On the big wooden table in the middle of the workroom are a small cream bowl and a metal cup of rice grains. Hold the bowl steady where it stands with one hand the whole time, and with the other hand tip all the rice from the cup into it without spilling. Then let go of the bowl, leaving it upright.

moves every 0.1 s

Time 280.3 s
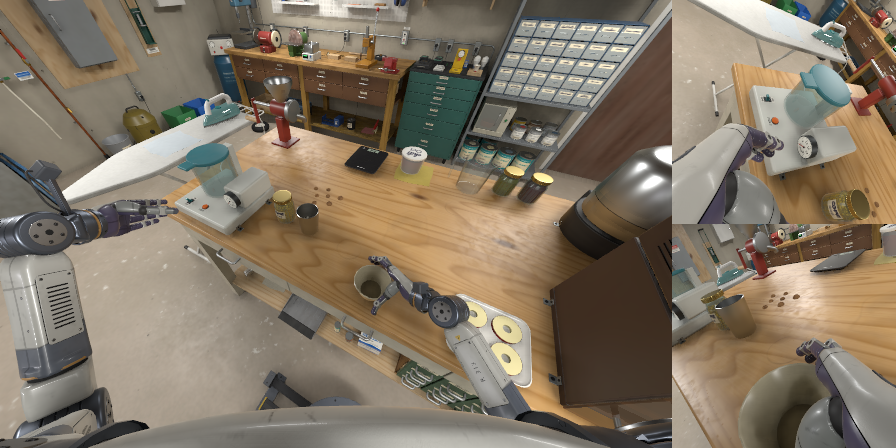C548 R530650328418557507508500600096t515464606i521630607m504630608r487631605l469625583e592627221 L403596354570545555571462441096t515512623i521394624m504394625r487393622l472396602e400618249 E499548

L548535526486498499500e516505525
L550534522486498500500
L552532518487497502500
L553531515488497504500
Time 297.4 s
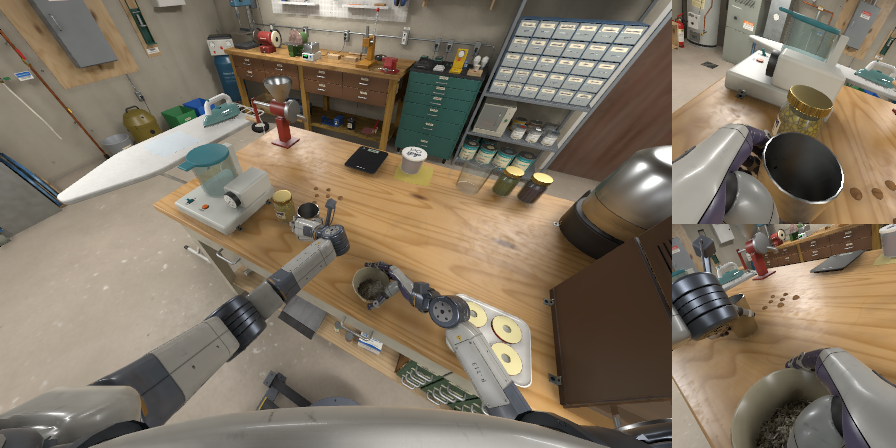C548 R531650328418557507508500600096t516479618i522610622m504606625r488602621l473599605e592627221 L482648392504557582600501494068t516494624i521411626m504413626r487418622l472416609e454616288 E499548

Rt500498499i500501499m500502500r500502500l500502499 Lt500502500i500498500m500498500r500498500l500498500
Rt500496498i500504498m500505498r500505500l500503498 Lt500504500i500496500m500496500r500495500l500496500
Rt501492495i500512492m500516490r500516493l500513492 Lt500510500i500489500m500489500r500487500l500490498
Rt502485487i499520484m500518487r500523486l497523480 Lt500518498i500485499m500482500r500480499l500485494
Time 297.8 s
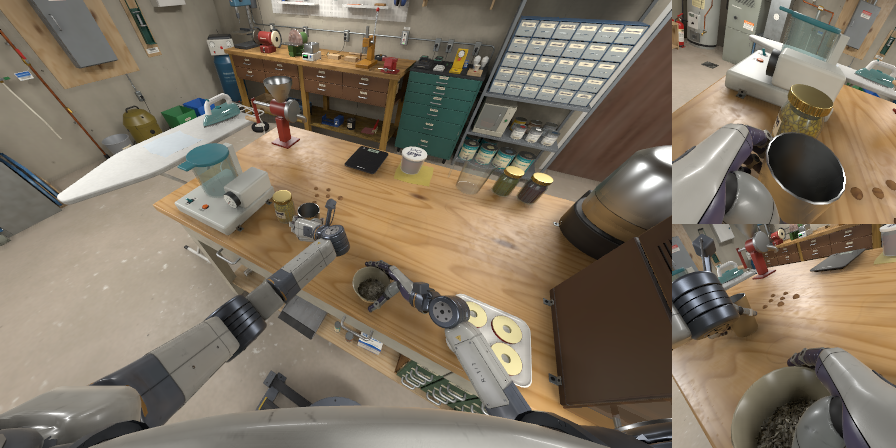C548 R531650328418557506508500600096t517472615i522617618m504616620r488612618l473606601e592627221 L482648392504557582600501494084t516502625i521403626m504405626r487409623l472409608e454616288 E499548

Rt497488487i499514488 Lt499513498l500486494
Rt496494490i499509491m500511491 Lr501490499l500490495
Rt495498495i499503498r500507494 Lr500495500
Ri500501499l499503496 Lr500497500
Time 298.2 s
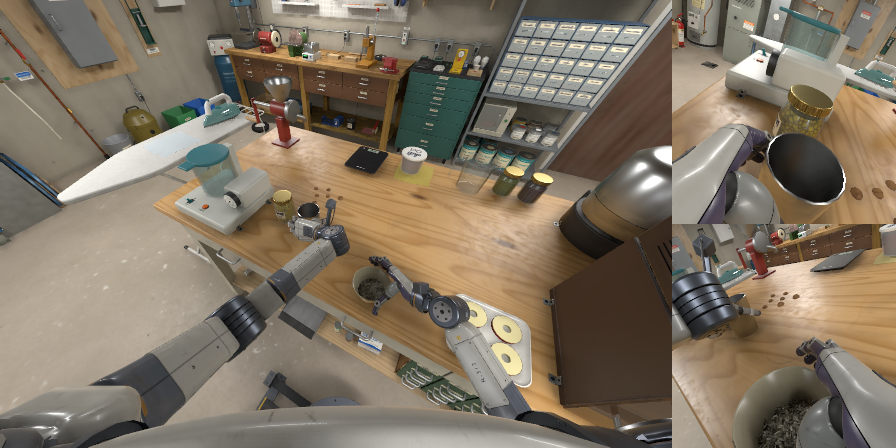C548 R531650328418557507508500600096t513464605i521630607m504630609r487629606l470623586e592627221 L482648392504557582600501494096t515512623i521394624m504393626r487394622l472396603e454616288 E499548

hold
Rt501499497
hold
hold
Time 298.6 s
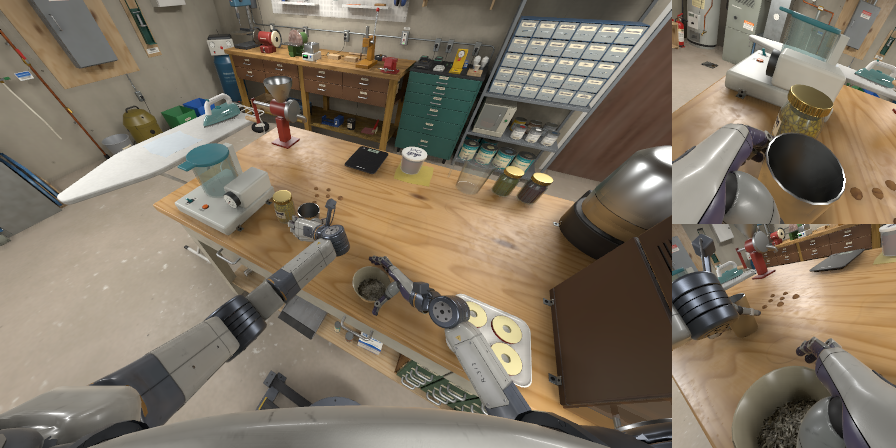C548 R531650328418557507508500600096t513464605i521629607m504630608r487631604l470623586e592627221 L482648392504557582600501494096t515513623i521394624m504393626r487393621l472396602e454616288 E499548

Rt502499497
Rt503498497
hold
Rt503498498
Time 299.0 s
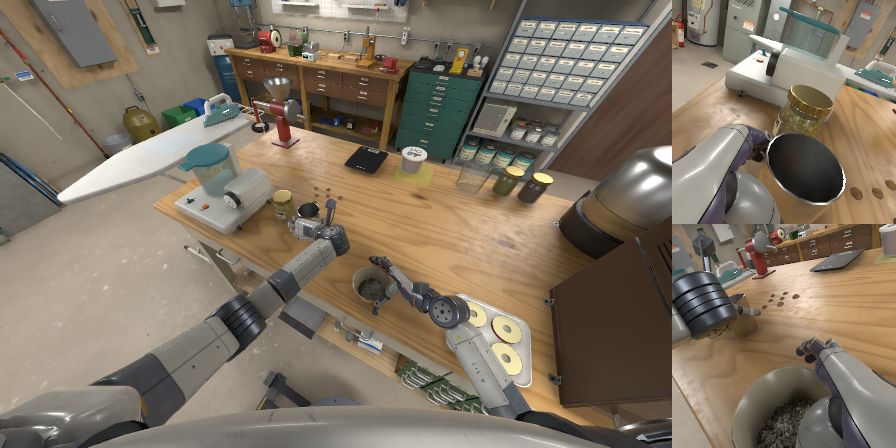C548 R531650328418557506508500600096t514464605i521629607m504630608r487631604l470623586e592627221 L482648392504557582600501494096t515513623i521394624m504393626r487393621l472396602e454616288 E499548

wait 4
Rt501499499
hold
Rt501500500
hold
hold
hold
Rt500501501
hold
Rt499501501
Rt499501501
hold
Rt499501501
hold
hold
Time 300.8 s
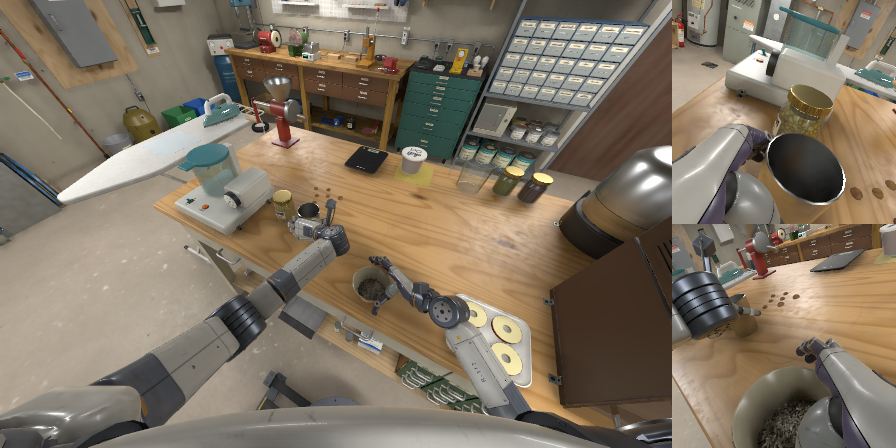C548 R531650328418557507508500600096t515464606i521629607m504630608r487631604l470624585e592627221 L482648392504557582600501494096t515513623i521394624m504393626r487393621l472396602e454616288 E499548

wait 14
R504497500 L500497496
R512491499t499501501 L499492487
R522483498t500501501 L498483478
R531476496t501500500 L498473470
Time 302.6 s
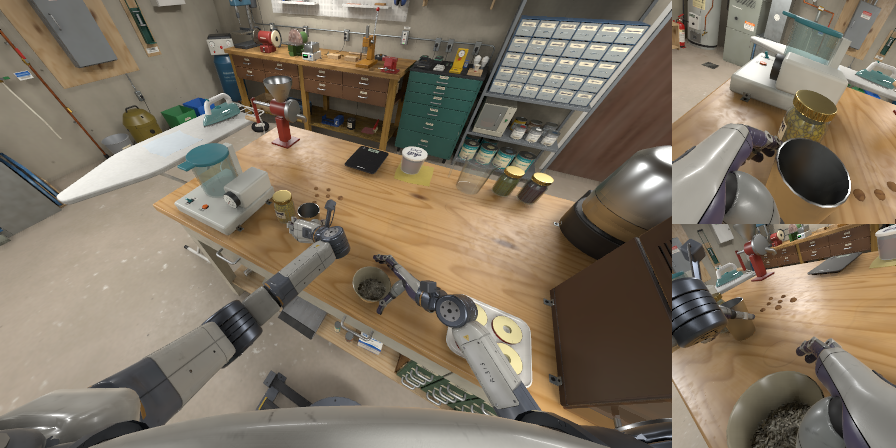C548 R535647327418557507508500600096t515464607i521629607m504630608r487631604l470624585e596625220 L481645387504557582600501494096t515513623i521394624m504393626r487393621l472396602e451618285 E499548

R534470496t501499499e527485496 L498465466
R535464498e527484498 L497461464
R530463500e525485501 L498462467
R522467500e521487502 L499467475
